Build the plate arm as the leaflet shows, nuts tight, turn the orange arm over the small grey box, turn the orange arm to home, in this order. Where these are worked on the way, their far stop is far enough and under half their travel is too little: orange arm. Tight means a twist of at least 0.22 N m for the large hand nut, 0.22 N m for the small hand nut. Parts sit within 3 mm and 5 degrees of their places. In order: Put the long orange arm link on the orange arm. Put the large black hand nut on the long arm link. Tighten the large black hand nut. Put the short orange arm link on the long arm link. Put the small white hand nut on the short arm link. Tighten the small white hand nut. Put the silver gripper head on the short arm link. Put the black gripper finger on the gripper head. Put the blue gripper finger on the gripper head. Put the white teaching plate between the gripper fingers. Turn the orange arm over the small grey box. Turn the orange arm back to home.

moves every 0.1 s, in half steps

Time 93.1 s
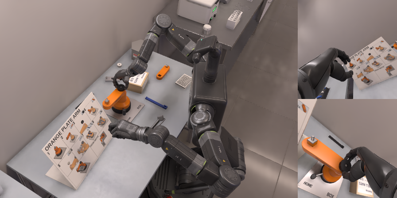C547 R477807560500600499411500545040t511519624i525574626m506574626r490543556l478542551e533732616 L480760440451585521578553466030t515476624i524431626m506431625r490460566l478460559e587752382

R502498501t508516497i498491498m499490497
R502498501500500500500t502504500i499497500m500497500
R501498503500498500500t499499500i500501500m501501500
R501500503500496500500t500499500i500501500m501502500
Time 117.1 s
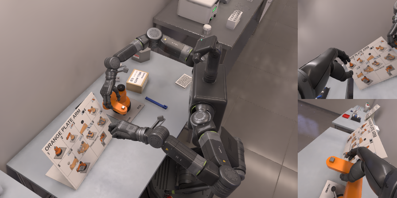C547 R470803523533592480447500415059t515510625i524585626m506584625r490540566l479539560e522750608 L480760439451585521578553467030t515476624i524431626m506431625r490460566l478460559e587752382

R501408523501508503500t500499500i500500499m500501500r500500501l500500499e521450516
R500406553503512504500t500493500r500500502e536440534
R503424580503516504500i501504500
R500460606504520505500
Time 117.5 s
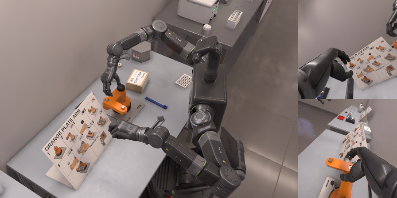C547 R470785534528593478440499420060t515509625i524585625m506584625r490540566l479539559e527740614 L480760439451585521578553467030t515476624i524431626m506431625r490460566l478460559e587752382

R499498619504522505500
R498528621506524506500e558500572
R499542619506526506500
R500546615508528507500
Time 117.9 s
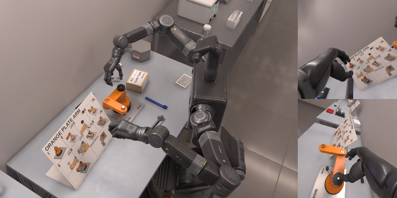C547 R470790555522595478429500430061t515509625i524585625m506585625r490540566l479539559e539740628 L480760440451585521578553466030t515476624i524431626m506431625r490460566l478460559e587752382

R501550613508528507500
R500550615509530508500e557510550
R501552616510530506500e555510545
R501550613510532506500e553504537
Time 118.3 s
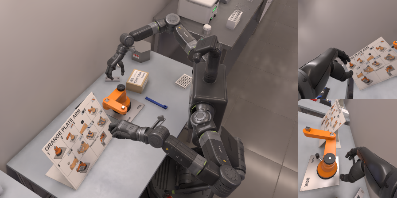C547 R470801579512597480415500447061t515509625i524585626m506585625r490540566l479539559e550743638 L481760440451585521578553467030t515476624i524431626m506431625r490460566l478460559e587752382

R500550615510532506500
R498550614510532506500
R498548614511532504500e541528530
R501552613512532502500e540530527
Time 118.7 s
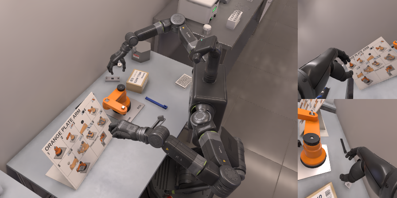C547 R469811601506599485406500467061t515509625i524585626m506585625r490540566l479539559e559746645 L481760440451585521578553467030t515476624i524431626m506431625r490460566l478460559e587752382

R499550612510530503500e535536524
R498552614511530501500e532534520
R496550613511528501500e526526515
R498552614511528501500
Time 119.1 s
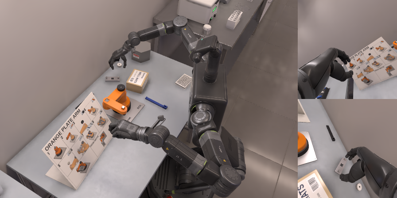C547 R469821623502600491401501486061t515509625i524585626m506585625r490540566l479539559e565753648 L481760440451585521578553467030t515476624i524431626m506431625r490460566l478460559e587752382

R498552614511526501500e516530509 Le500500500
R498552614511526501500
R497552611509524500500
R496552608509520500500
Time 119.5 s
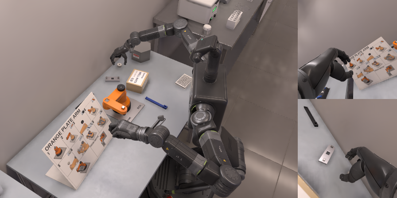C547 R469830643500600496400501501061t515509625i524585626m506585625r490540566l479539559e567758650 L481760440451585521578553467030t515476624i524431626m506431625r490460566l478460559e587752382

R498552602507516499500
R499548584506512501500
R500540562
R497524533502504501500
